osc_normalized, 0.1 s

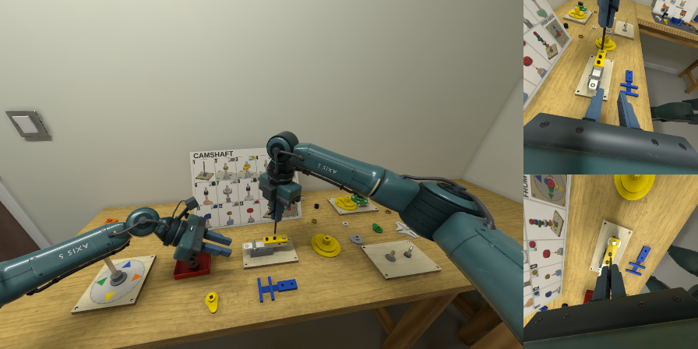R 510 -48 978, 0 3 -100, -77 -64 -2, 4. L 452 91 923, 11 -84 -53, -99 -14 0, 26. Base. Camera 121 -1 1315, 89 -1 -46, -1 -100 0

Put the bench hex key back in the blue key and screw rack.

[-0.002, -0.002, 0.005, 0.013, 0.000, 0.070, 0.99, 0.000, 0.000, 0.000, 0.000, 0.000, 0.000, 0.53, 0.000, 0.000, 0.000]
